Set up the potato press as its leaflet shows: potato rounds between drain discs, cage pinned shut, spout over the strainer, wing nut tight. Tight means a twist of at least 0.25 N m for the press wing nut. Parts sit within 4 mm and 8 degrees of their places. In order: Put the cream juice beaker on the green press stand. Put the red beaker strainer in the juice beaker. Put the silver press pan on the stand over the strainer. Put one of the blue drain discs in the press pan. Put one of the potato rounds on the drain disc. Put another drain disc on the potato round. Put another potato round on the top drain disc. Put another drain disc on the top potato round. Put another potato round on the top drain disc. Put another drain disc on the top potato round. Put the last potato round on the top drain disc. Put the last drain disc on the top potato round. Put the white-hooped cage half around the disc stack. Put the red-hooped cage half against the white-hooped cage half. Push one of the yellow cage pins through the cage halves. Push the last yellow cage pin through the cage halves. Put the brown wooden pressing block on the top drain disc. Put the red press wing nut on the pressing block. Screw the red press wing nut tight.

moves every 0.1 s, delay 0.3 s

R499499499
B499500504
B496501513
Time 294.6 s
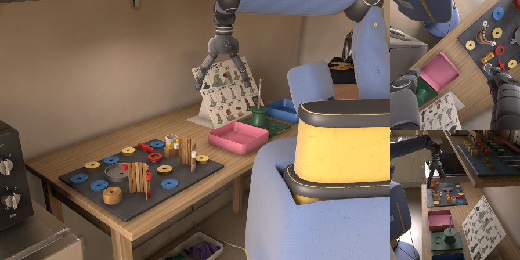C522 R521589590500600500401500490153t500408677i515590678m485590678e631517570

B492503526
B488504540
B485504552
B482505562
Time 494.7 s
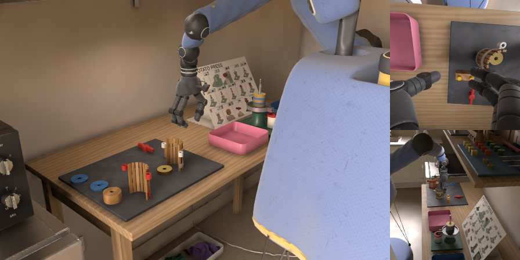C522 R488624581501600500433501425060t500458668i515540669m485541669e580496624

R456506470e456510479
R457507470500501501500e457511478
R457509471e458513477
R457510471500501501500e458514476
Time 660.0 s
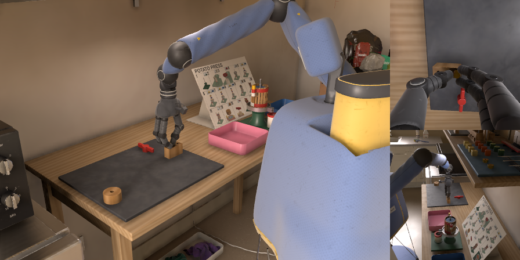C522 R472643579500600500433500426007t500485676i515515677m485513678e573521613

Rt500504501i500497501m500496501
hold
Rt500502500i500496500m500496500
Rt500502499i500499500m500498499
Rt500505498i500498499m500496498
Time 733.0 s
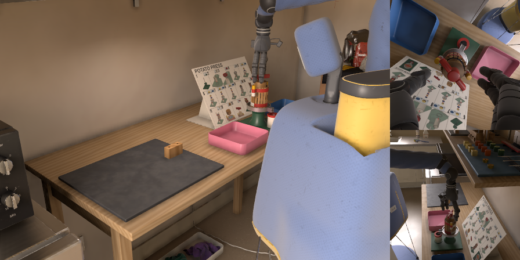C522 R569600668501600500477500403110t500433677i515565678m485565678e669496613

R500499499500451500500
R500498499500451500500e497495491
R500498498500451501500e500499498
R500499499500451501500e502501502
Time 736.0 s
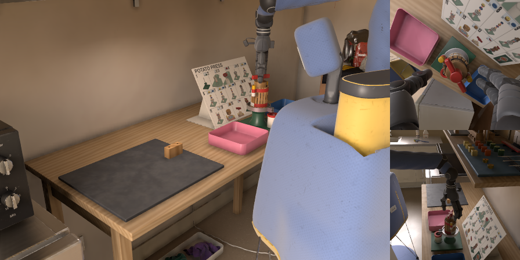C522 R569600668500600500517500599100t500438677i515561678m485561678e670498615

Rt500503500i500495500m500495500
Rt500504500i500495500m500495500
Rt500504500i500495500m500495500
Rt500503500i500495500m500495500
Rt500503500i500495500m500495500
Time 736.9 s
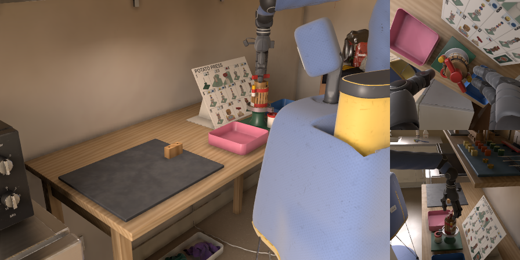C522 R569600668500600500517500599084t500444677i515550678m485550678e670498615

Rt500505500i500495500m500495500
Rt500505500i500495500m500495500
Rt500505500i500495500m500495500
Rt500505500i500495500m500495500
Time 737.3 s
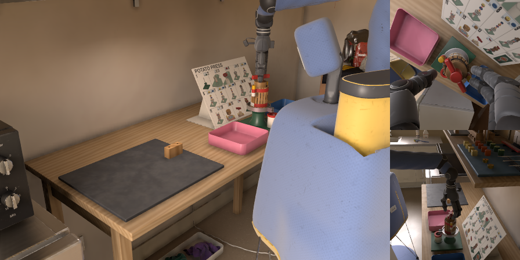C522 R569600668500600500517500599074t500449677i515544678m485544678e670498615

Rt500505500i500495500m500495500
Rt500505500i500495500m500495500
Rt500505500i500495500m500495500
Rt500505500i500495500m500495500
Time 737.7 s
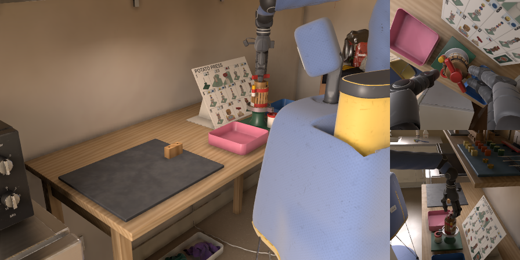C522 R569600668500600500517500599062t500454677i515539678m485539678e670498615

Rt500505500i500495500m500495500
Rt500505500i500495500m500495500
Rt500506500i500495500m500495500
Rt500506500i500495500m500495500
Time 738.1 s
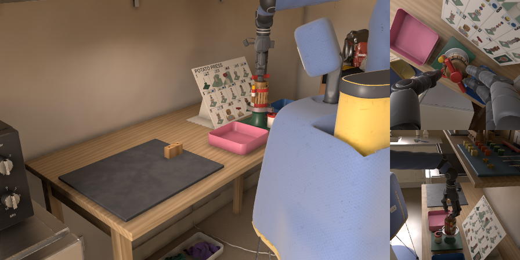C522 R569600668500600500517500599051t500460677i515533678m485533678e670498615

Rt500506500i500495500m500499500
Rt500506500i500495500
Rt500506500i500495500
Rt500506500i500495500
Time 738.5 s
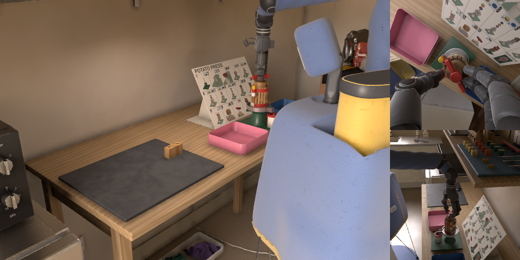C522 R569600668500600500517500599039t500467677i515528678m485529678e670498615

Rt500506500i500495500
Rt500506500i500495500
Rt500506500i500495500
Rt500506500i500499500
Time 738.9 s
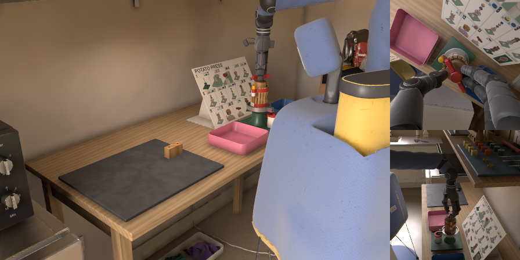C522 R569600668500600500517500599030t500474677i515522678m485529679e670498615

Rt500503499i500498499m500496499
Rt500505497i500495498m500494498
Rt500506497i500493497m500492498
hold
Rt500508497i500493498m500492498
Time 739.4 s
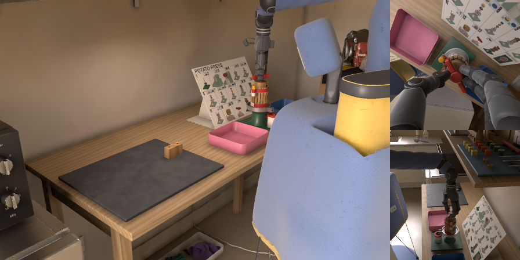C522 R569600668500600500517500599022t500479677i515519678m485529678e670498615

Rt500509497
Rt500510496i500493498m500492498
hold
hold
R499498499500504500500e501505507
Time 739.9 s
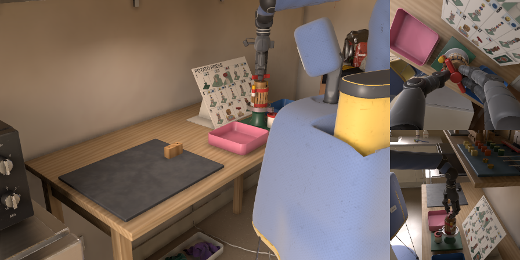C522 R569600668500600500517500599021t500479676i515517678m485527678e670498615

R499498499500508500500e503509514
R500499499500514500500e506513519
R500499499500518500500e505511516
R500499498500520500500
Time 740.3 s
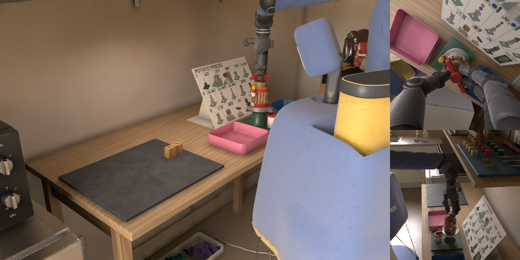C522 R569600668500600500519500598020t500480676i515517678m485527678e670498616

R500499498500520500500
R500499498500520500500
R501498498500521499500
R501498498500521499500
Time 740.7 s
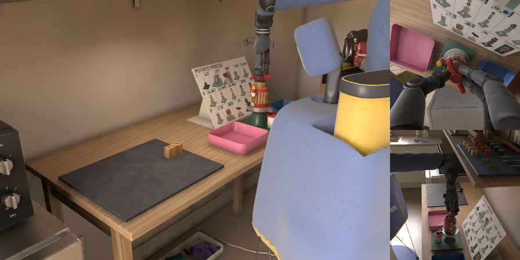C522 R569600668499600500541500591019t500480676i515517678m485526678e672502621

R500498497500521500500
R500498497500520500500
R500498497500520500500
R500498497500521500500e500503504
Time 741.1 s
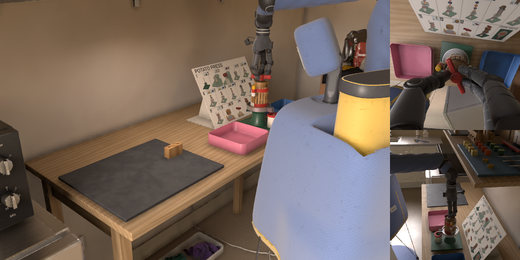C522 R569600668500600500566500576019t500480676i515517678m485526678e672504624

R500499497500521500500
R500499496500520500500
R500499496499520500500t500509497i500492497e499500501
R500498497499520500500e498499499
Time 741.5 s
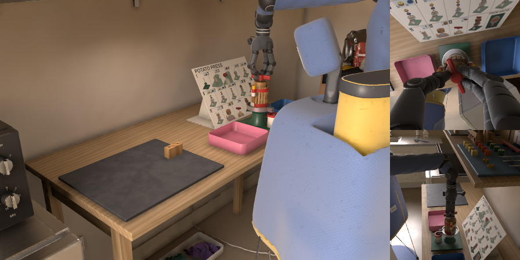C522 R569600669499600501584500554019t500480676i515517678m485526678e673506626

R499498496500521500500e499501502
R500499496500521500500
R500499496500520500500
R500499496500520500500
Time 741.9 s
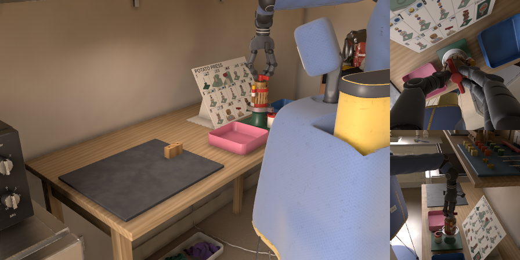C522 R569600669499600500596500527019t500480676i515517678m485526678e673505626

R500499496500520500500
R500499496500521500500
R499499496499521500500
R498499496499520500500e498503504
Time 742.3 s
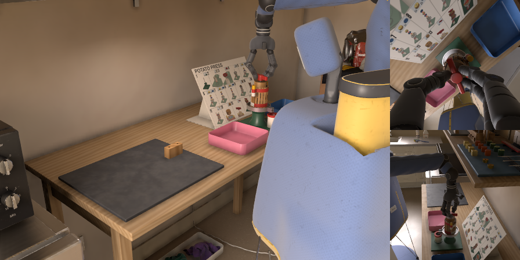C522 R569600669499600501600501498019t500480676i515517678m485526678e674507628

R498499496500520500500
R498499496500520499500
R498499496500520500500
R497499496500520500500e499499500
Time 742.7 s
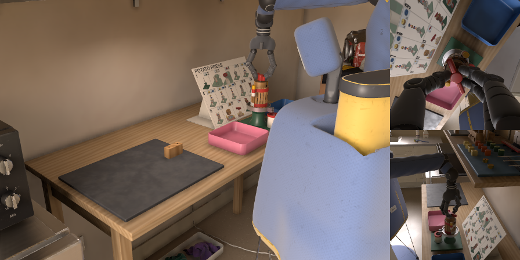C522 R569600669499600500595501469019t500480676i515517678m485526678e674509630

R497499495500520500500e499499498
R497499495500521500500e499501501
R498499496500521500500
R498499497500520500500m500496499e500501502
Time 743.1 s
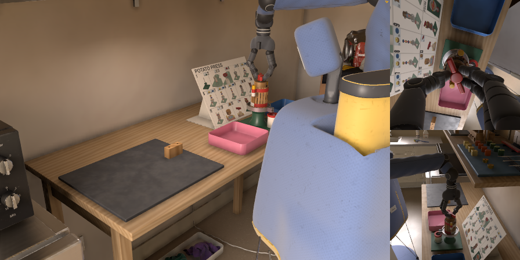C522 R569600670500600501582501443019t500480676i515517678m485526678e674509630

R497499497499520500500e499495494
R497499496500520501500e499495494
R497499496500520500500e501500500
R498499497500520500500e502505505
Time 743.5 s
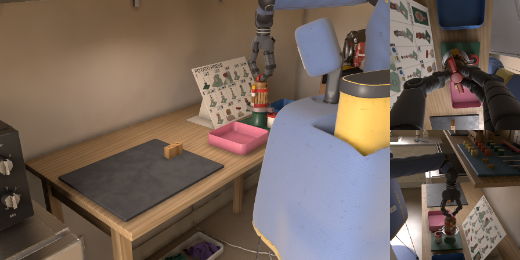C522 R570600670500600501562501422019t500480676i515518678m485525677e674509630

R497500497500520500500e502506507
R497499497500520501500e503506507
R498499497500520501500e502505506
R498500497500520500500e501505506
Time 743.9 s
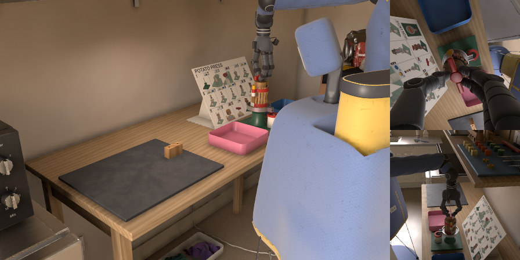C522 R570600669501600501537501407019t500480676i515518678m485525677e673508628

R497499497500521500500e499499499
R497499497500521500500e498494492
R497499496500520500500e500496495
R497499497500520500500e501502502
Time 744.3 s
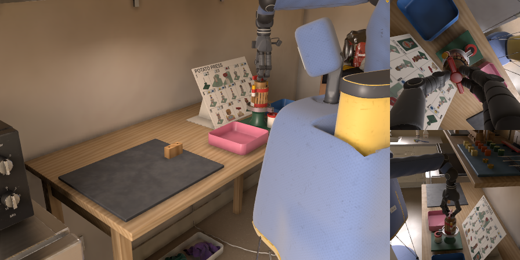C522 R570600669500600501509501400019t500480676i515517678m485525677e674509630

R498499498500520501500m500498500e503504506
R498499498500520501500e503505506
R498499498500520500500
R498499498500520500500
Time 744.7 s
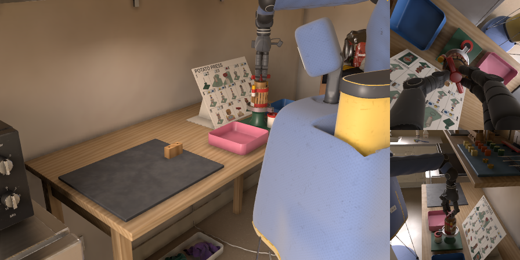C522 R570600669501600501480501402019t500479677i515517678m485524677e673507628

R498499498500520500500e501504504
R498499498500521500500e499496495
R497499498500521500500e498493492
R498499498500520500500e500498497
